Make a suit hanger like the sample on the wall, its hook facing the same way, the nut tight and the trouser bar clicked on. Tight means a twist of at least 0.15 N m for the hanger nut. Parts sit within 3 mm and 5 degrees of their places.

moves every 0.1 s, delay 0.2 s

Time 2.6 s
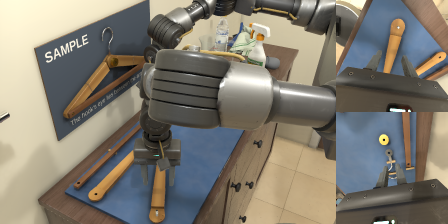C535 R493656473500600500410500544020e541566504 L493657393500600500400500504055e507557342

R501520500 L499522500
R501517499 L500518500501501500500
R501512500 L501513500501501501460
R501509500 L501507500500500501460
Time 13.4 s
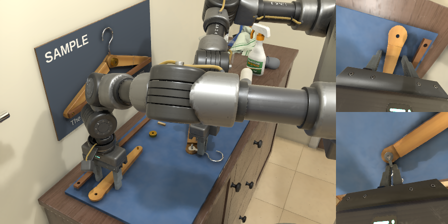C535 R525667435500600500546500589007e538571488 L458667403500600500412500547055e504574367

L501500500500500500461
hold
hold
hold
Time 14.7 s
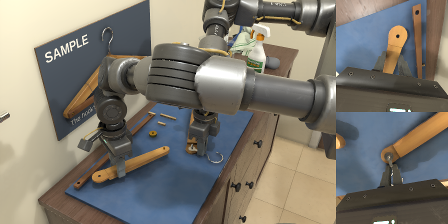C535 R526667435500600500545500589015e538571488 L467660409500600500462500592032e505564366

R500497500 L525499515500555499500
R500488500 L525499515500555500500
R500477501500501500528 L525499515500555500500e502493506
R499471510500508500500 L525499516500556500500
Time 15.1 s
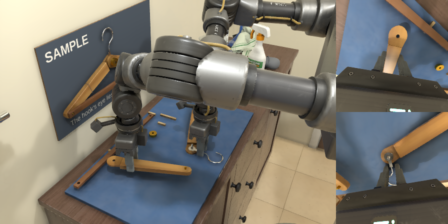C535 R526666435500600500544500590018e538570488 L477660414500600500534500594032e505561367

R499474522500517500500 L526500516500555499500
R498484538500528500500e508482534 L525500516500555499500e503494509
R498494549500536499500e510486541 L525499516500555499500e503495509
R498499555500541499500e512494547 L525499516500556500500
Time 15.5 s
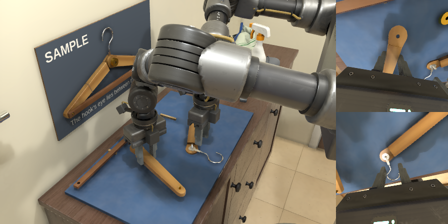C535 R525656445499600500566501575046e540563496 L487660421500600500592500539032e506558371

R497500554500542499500e513502549 L525499516500555500500
R497500554500540500500e514505547 L524500515500552499500e503497512
R497500552500539500500e516504544 L523500514500549499500e502498511
R498500545500534500500 L519501511500543499500
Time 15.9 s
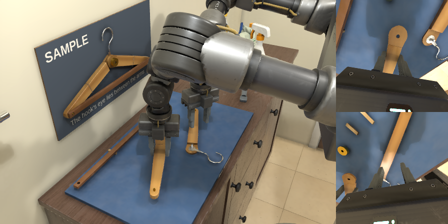C535 R524656463500600499594500535046e545563515 L496659426500600500597500476032e508555376

R498501538501529499500 L516500509500536500500
R499500529501521500500 L511499507500527500500
R499499520500515500500 L509499505500518500500
R499499511500508500500 L504500502500510500500
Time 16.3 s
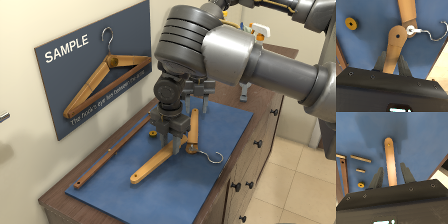C535 R523656478500600500600500496046e551564527 L502660430500600500573500432032e509554380

L502500501
hold
hold
hold
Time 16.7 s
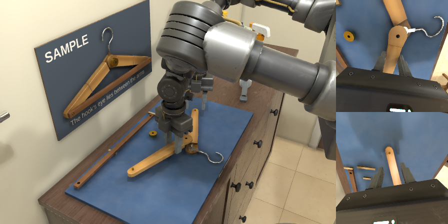C535 R523656481500600500599500489046e552564530 L503660431500600500567500426032e510553381

L500500500500501500500
hold
hold
hold
hold
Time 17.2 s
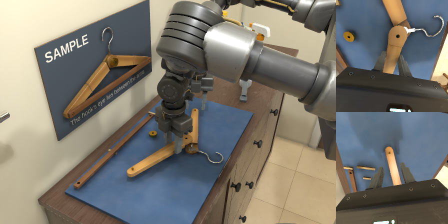C535 R523656481500600500599500489046e552564529 L503660431500600500566500425032e510553381

hold
L501500500
L503500499
L504501498
L505502498500499501500
L505502498
L505502499
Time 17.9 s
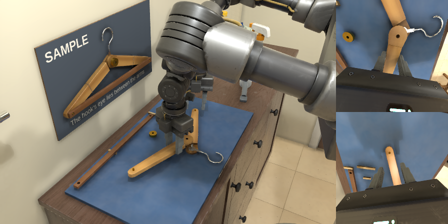C535 R523656481500600500599500489046e552564529 L504660430500600500567500426032e510554381

L505502498
L505502498
L505502498
L505502499
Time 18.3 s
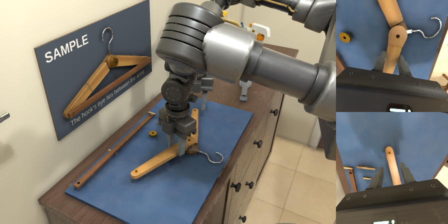C535 R523656481500600500599500489046e552564529 L506661430499600500567500426032e509554380

L504503499
L502503500500499500500
L501504500
L501504500
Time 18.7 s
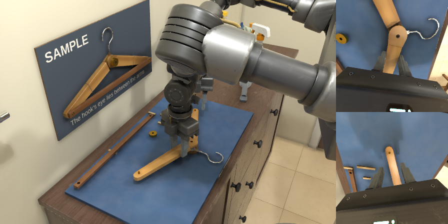C535 R523656481500600500599500489046e552564529 L508662429499600500567500426032e509555380

L501504500
L500505500
L500506500
L500506500
